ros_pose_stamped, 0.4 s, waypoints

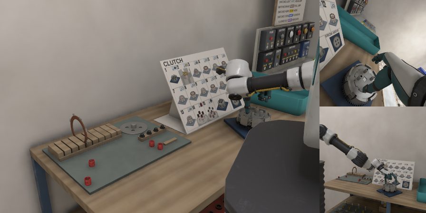R 224 -715 100, -12 -24 -96, -45 -85 27, 88, tips 15 -4 125, 24 99 125, 6 99 125, -10 40 66, -21 39 60. Base. Camera 83 389 512, 42 -83 -37, -89 -46 -1
pose: {position: {x: 0.2238, y: -0.7146, z: 0.0997}, orientation: {x: 0.962, y: -0.236, z: -0.029, w: 0.131}}
gripper: {position: 0.0878}
thumb: {thumb_x: 0.0154, thumb_y: -0.0038, thumb_z: 0.1247}
index: {index_x: 0.0236, index_y: 0.0992, index_z: 0.1254}
middle: {middle_x: 0.0063, middle_y: 0.0988, middle_z: 0.1255}
ring: {ring_x: -0.0098, ring_y: 0.0398, ring_z: 0.0660}
little: {little_x: -0.0210, little_y: 0.0389, little_z: 0.0599}
base: {forward: 0.0000, left: 0.0000, turn_left: 0.000}

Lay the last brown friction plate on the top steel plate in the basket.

pose: {position: {x: 0.2223, y: -0.7142, z: 0.1120}, orientation: {x: 0.962, y: -0.237, z: -0.033, w: 0.132}}
gripper: {position: 0.0896}
thumb: {thumb_x: 0.0147, thumb_y: -0.0050, thumb_z: 0.1242}
index: {index_x: 0.0235, index_y: 0.0989, index_z: 0.1253}
middle: {middle_x: 0.0063, middle_y: 0.0989, middle_z: 0.1255}
ring: {ring_x: -0.0098, ring_y: 0.0399, ring_z: 0.0659}
little: {little_x: -0.0208, little_y: 0.0388, little_z: 0.0599}
base: {forward: -0.0001, left: 0.0002, turn_left: 0.000}
